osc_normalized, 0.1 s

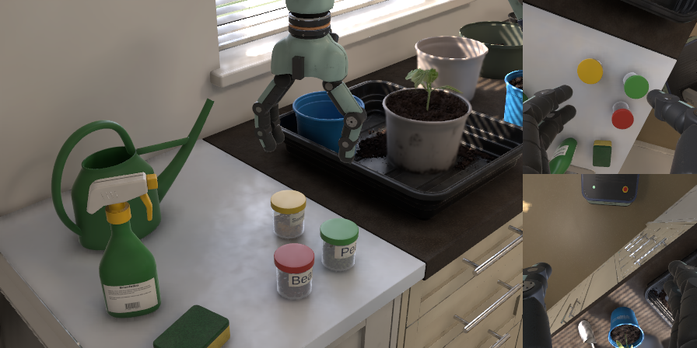R 531 29 309, 0 0 -100, 0 100 0, 152, tips 0 -92 177, 15 90 178, -15 90 178. L 443 615 193, 0 0 -100, -38 -92 0, 100, tips 0 62 177, 15 -60 178, -15 -60 178. Camera -449 607 654, 86 8 -50, 8 -100 -3

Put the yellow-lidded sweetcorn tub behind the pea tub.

done
